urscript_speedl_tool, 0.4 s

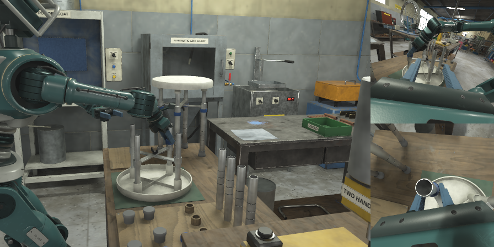R -62 437 1412, 42 85 32, 61 0 -80, 34. L -323 357 1513, 68 0 -73, -73 0 -68, 56. Base. Camera 607, 1 25 97, 100 -2 0

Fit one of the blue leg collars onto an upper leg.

speedl(in_tool([-0.009, 0.000, 0.015, 0.00, 0.00, 0.00]), a=5) # right
rq_move(254) # right
speedl(in_tool([0.000, 0.000, 0.000, 0.00, 0.00, 0.00]), a=5) # left
rq_move(126) # left
set_base([0.000, 0.000, 0.000])
